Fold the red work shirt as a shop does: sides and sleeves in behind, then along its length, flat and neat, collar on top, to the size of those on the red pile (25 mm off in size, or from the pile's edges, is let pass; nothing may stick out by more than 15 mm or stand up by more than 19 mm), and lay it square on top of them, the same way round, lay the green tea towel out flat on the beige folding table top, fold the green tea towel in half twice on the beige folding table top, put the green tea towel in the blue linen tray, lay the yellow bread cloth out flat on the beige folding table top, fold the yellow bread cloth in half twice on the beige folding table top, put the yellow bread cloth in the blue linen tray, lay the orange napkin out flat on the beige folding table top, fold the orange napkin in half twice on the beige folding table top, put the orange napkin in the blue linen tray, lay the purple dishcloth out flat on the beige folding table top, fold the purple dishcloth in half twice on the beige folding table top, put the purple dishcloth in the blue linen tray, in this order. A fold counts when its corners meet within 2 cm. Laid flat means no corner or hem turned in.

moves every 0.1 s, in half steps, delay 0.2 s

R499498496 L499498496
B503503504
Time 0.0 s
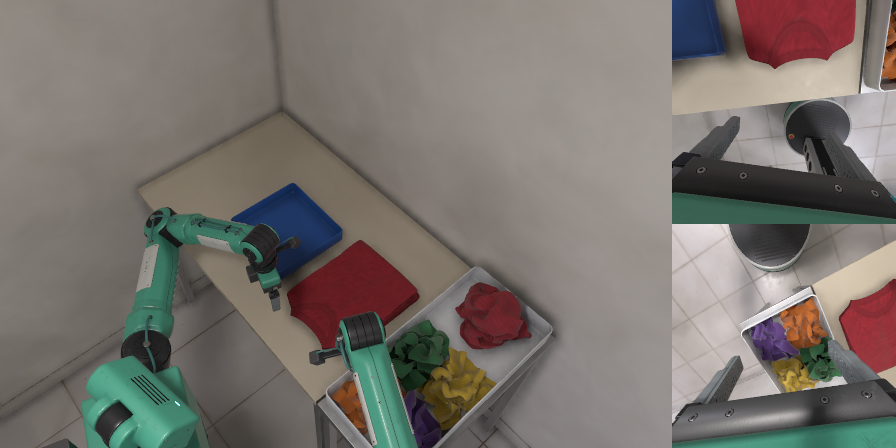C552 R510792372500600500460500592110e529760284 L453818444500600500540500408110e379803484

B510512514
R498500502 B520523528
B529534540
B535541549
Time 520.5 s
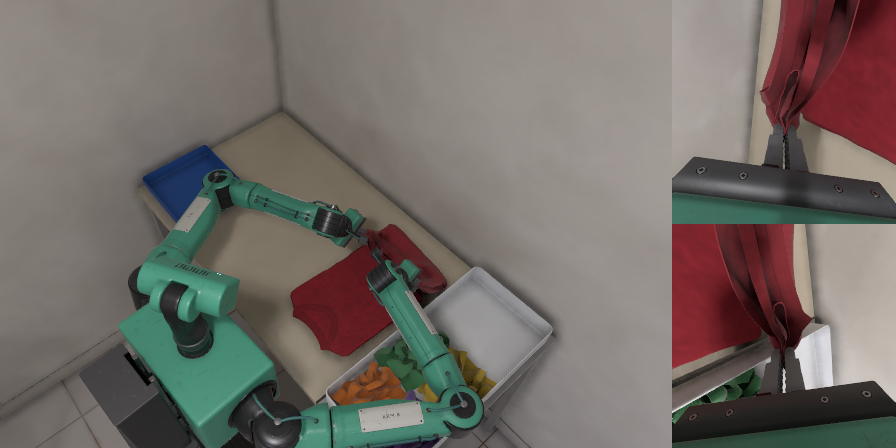C552 R556843467549577541559436550005e565807359 L519844512549577541441564450004e409813530

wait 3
L498498498 B496500500
B485502500
B469505500
L491492493502500498500 B455507500
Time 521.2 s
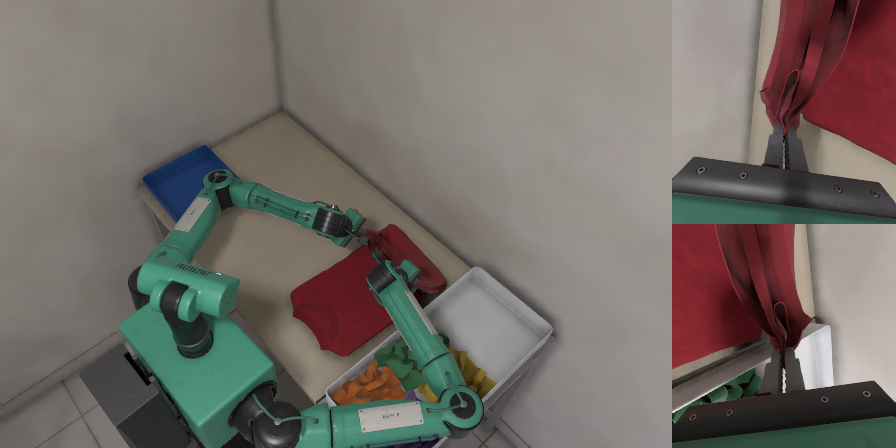C552 R555844466549577541559436550005e565807358 L518844512549577541441564450004e409813530

B447508500
B444508500
B446508501
B455507501
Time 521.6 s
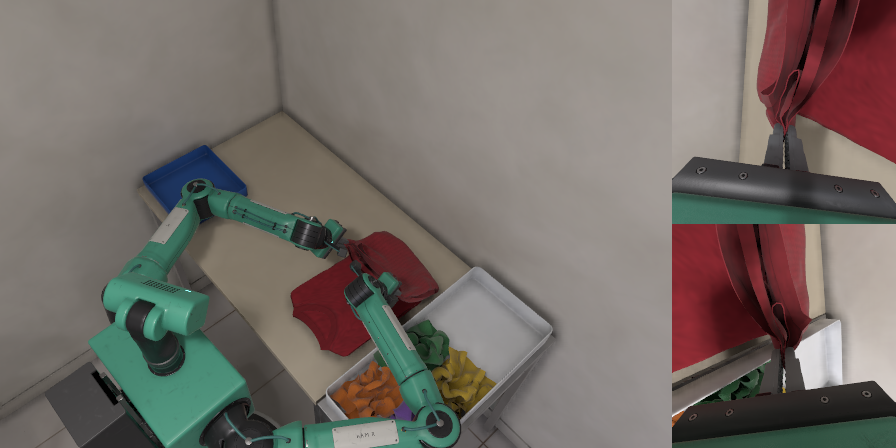C552 R539843454549577541558436550005e551807348 L502843500549576542442565451004e395813520

B468505500
B484502500
hold
hold
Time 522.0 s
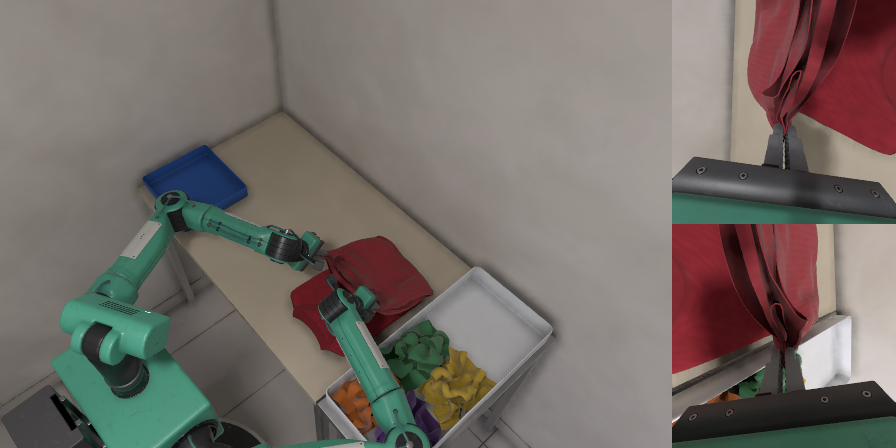C552 R525843445549577541558436550005e535807338 L487843490549576542442565451004e379813509

hold
hold
hold
hold
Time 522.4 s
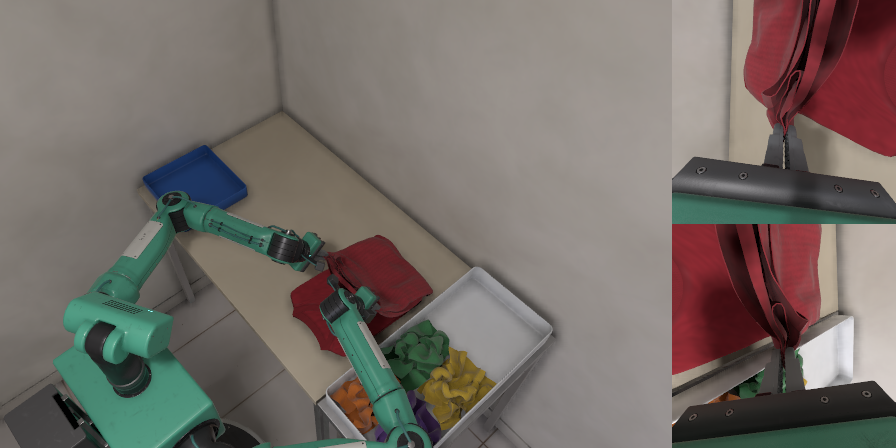C552 R525844445549577541558436550005e535807337 L488844491549577542442564450004e378813508

hold
hold
hold
hold
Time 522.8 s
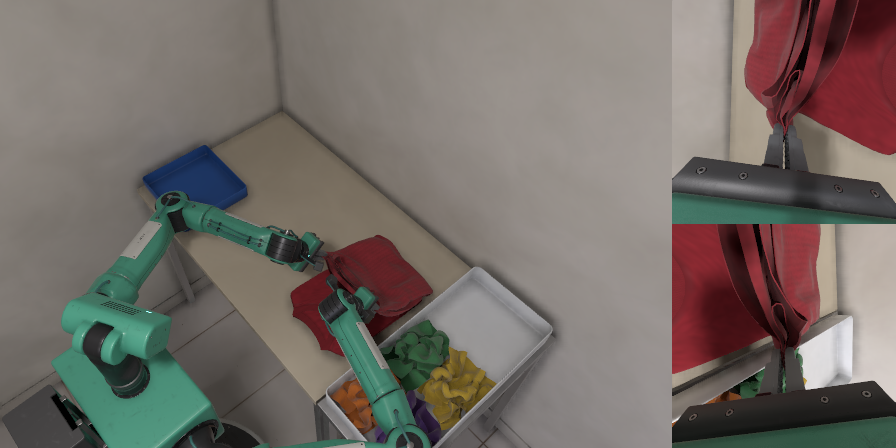C552 R525844445549577541558436550005e535807337 L488844491549577542442564450004e378813508

hold
R497498496 L496498499
R493500495 L494500497
R489502491 L489502493
R484502488 L485502490
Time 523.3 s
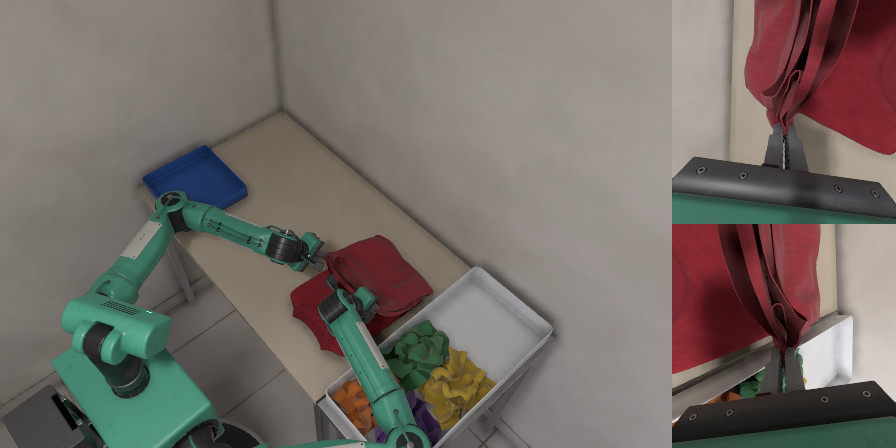C552 R525843445549577541558436550005e535807337 L488844490549577542442564451004e378813508

R480504485 L480502487
R476504483 L478502485
R476506483 L477504483
R476506483 L480506485
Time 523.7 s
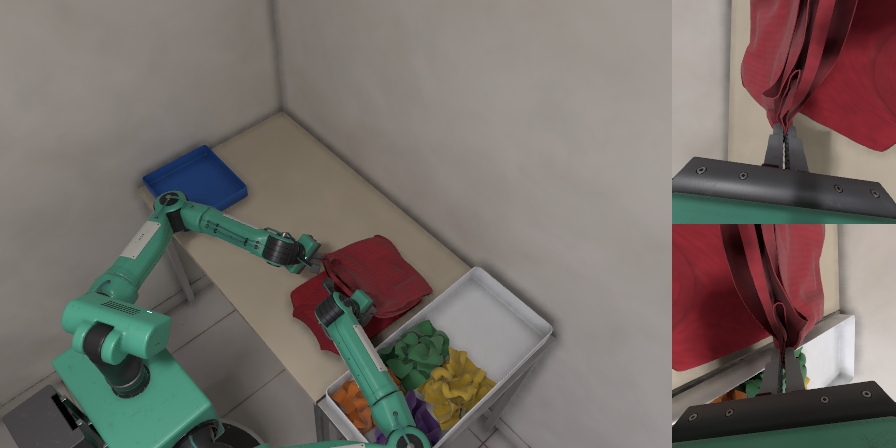C552 R522845442549577541558436550005e535808336 L485845488549576542442564451004e376814509

R477510483502502498500 L480510485
R477512483 L480514487502502498500
R480516485503500495500 L480516487503502495500
R482518486503500495500 L480516489503500495500
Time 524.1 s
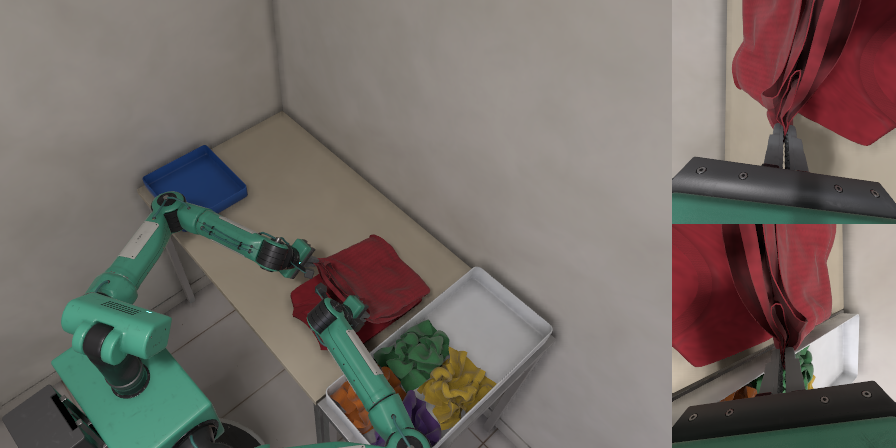C552 R518846439549576541558435549005e535809335 L481846486549576542442564451004e374815509

R484520486503500495500 L482518486503500495500
R484520486503500495500 L484520488503500495500
R484518488503500495500 L486518490503500495500
R486514490504500497500 L489514491
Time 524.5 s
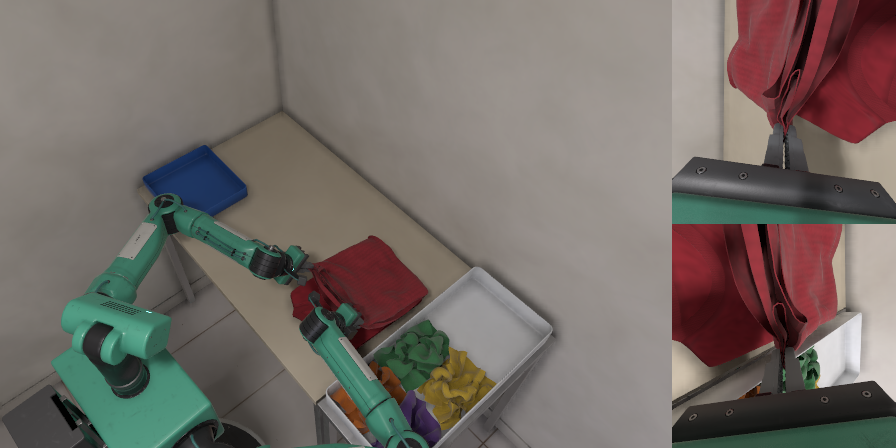C552 R514851436552574543556433548005e535813334 L477851483552574543443567453004e370819509

R491508493504500497500 L491508493502500498500
R493504495 L493504495
hold
L498500498
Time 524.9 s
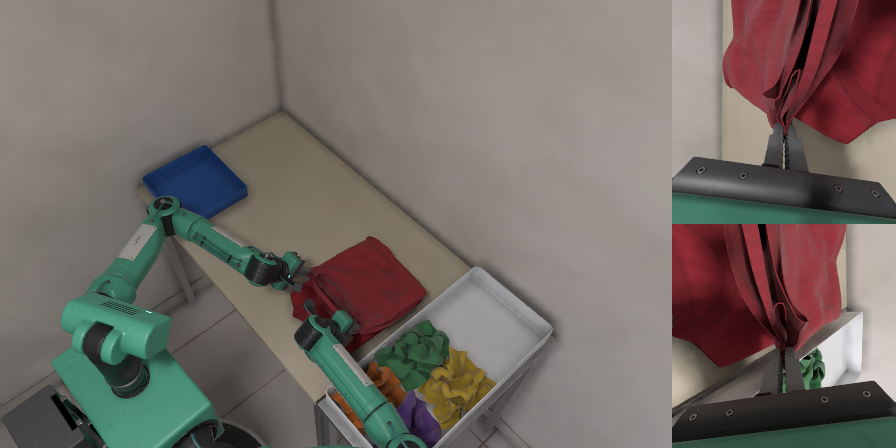C552 R512854435553572545555431546005e534814333 L475854482553572544445569453004e369821509

hold
R500498498
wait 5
R496500499 L498500498502500498500
R495502497502500498500 L495502497
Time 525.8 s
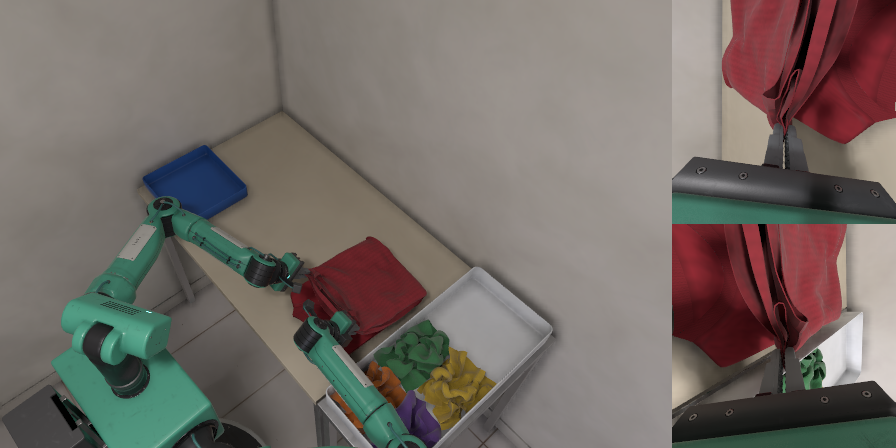C552 R511854434553572545555431546005e534815333 L475854482553572544445569454004e369821509

R493508495 L493508495504500497500
R491512493503500495500 L491512493503500495500
R489516491503500495500 L489516491503500495500
R487518492503500495500 L487518492503500495500
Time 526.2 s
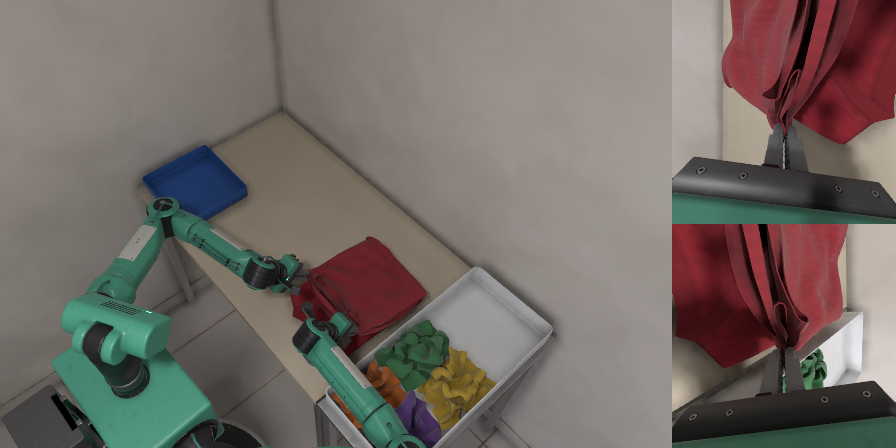C552 R511856434554571545555430546005e534815333 L474856481554571545446571455004e369822509

R487520492503500495500 L487520492505500495500
R487522492505500493500 L487522492505498495500
R487524492505500493500 L489524493505498495500
R489522491505500493500 L489524491503500494500e492512499
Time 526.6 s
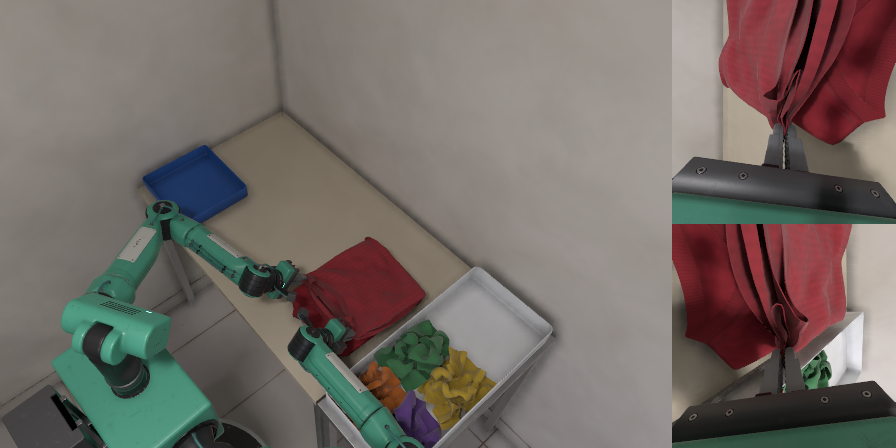C552 R508860433556568547552427544005e534818333 L472860479556568547448574457004e367825509

R489522491505500495500e496512503 L489522491503500494500
R489520491505500495500 L489520491505500495500
R489518493503500495500 L491518493505500495500
R491518493503500495500 L493518493503500495500
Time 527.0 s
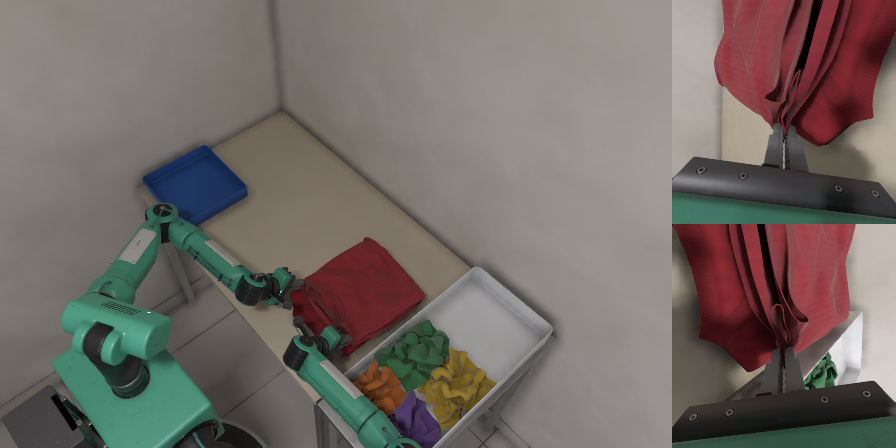C552 R506865431559564550549423541005e533822333 L470865478559564549451577458004e365828509

R494512497 L494512497
R495506497502500498500 L495506497502500498500
hold
R498500498 L498500498
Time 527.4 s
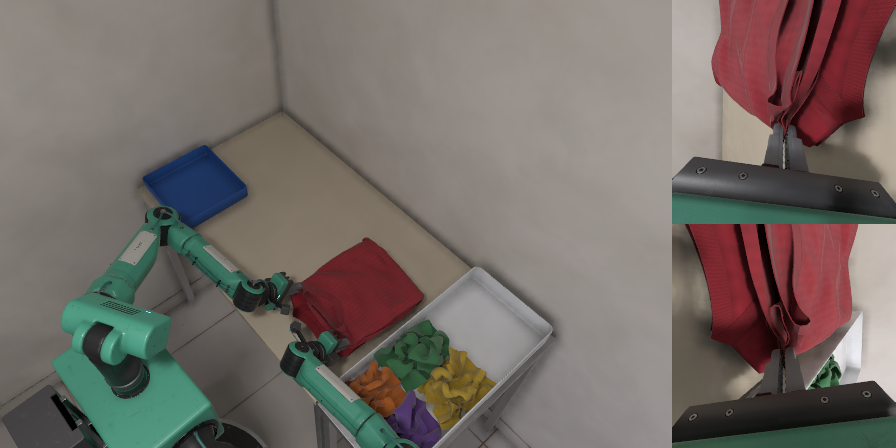C552 R505869430560562551547421540005e533825333 L469869477560562551453579460004e364831508

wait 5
R498500498 L497500496
R495502497 L497502496
R495504497 L495504497
R495506497 L495504497
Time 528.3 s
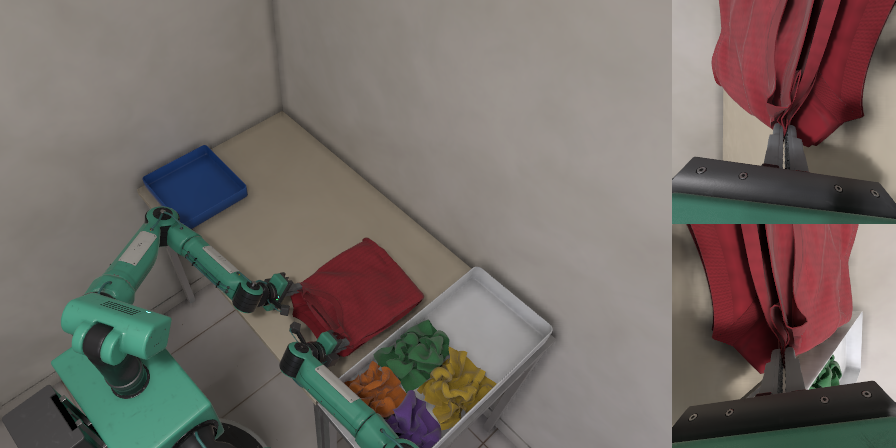C552 R505869430560562551547421540005e533825333 L469869477560562551453579460004e364831508

hold
hold
hold
R498500498500500500514 L498498498500500500514
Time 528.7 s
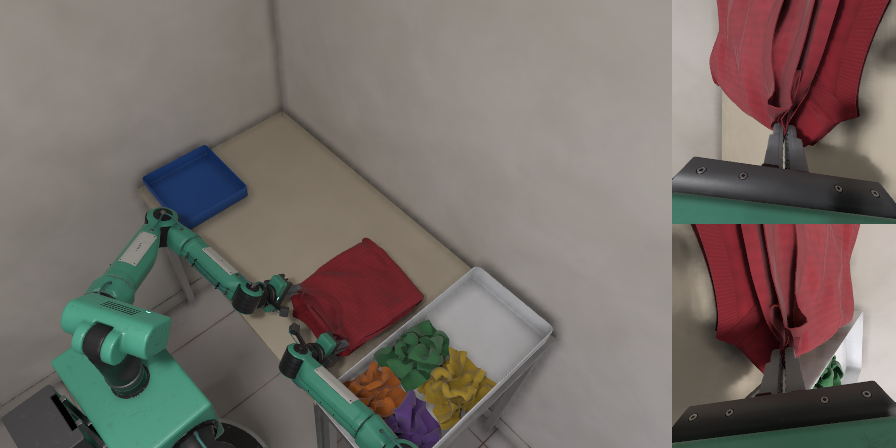C552 R504870430560561551547421539005e533826333 L468870477560561551453579460004e364832508

R498500498500500500511 L498498498500500500512
hold
hold
hold
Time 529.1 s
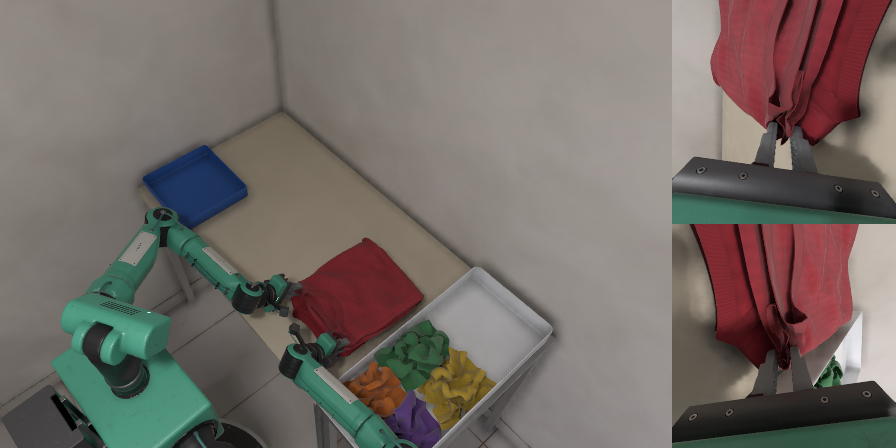C552 R504870430561561551547421539015e532826333 L468870477560561551453579460018e364832508

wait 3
R497498496 L498498498
R495498495 L495498497
R491500491 L491498493
R486500490 L486498490
